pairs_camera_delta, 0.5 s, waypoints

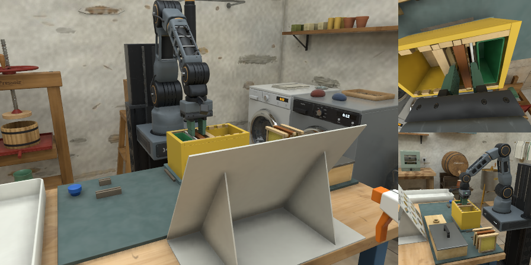R -8 -6 993, 1 96 29, -91 13 -40, 26. Base. Camera 441, -1 -96 -29

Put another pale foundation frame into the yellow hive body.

position x=+63 y=-36 z=+20 rotation rx=+0.0 ry=+0.0 rz=+0.0 | base forward=+1 left=+0 turn_left=+0.0
